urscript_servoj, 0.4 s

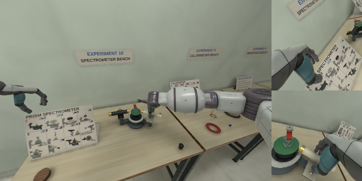R joints 98 50 -101 110 46 -79 98, 703 -229 1011, 0 2 -100, 88 -48 -1, 50, tips 21 23 153, 34 94 154, 9 93 154. L joints 51 68 -16 99 78 -80 -3, 663 517 1207, 0 0 -100, -94 34 0, 52, tips 21 -22 153, 33 -94 154, 9 -95 154. Torso joints 549. Base. Head -9 29. Camera 145 -14 1555, 87 -13 -48, -15 -99 0
servoj([1.7042, 0.8766, -1.7633, 1.9275, 0.7951, -1.3873, 1.7120]) # right
rq_move(148) # right
set_thumb([0.021, 0.023, 0.153]) # right
set_index([0.034, 0.094, 0.154]) # right
set_middle([0.009, 0.093, 0.154]) # right
servoj([0.8930, 1.1869, -0.2856, 1.7240, 1.3553, -1.3935, -0.0595]) # left
rq_move(144) # left
set_thumb([0.021, -0.022, 0.153]) # left
set_index([0.033, -0.094, 0.154]) # left
set_middle([0.009, -0.095, 0.154]) # left
set_torso([0.549])
set_base([0.000, 0.000, 0.0000])
set_head([-0.1501, 0.5028])

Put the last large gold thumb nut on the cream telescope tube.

servoj([1.7189, 0.8841, -1.7494, 1.9350, 0.8140, -1.4011, 1.6962]) # right
set_thumb([0.022, 0.023, 0.153]) # right
rq_move(143) # left
set_thumb([0.021, -0.021, 0.153]) # left
set_base([0.000, 0.000, 0.0001])
set_head([-0.1518, 0.5028])
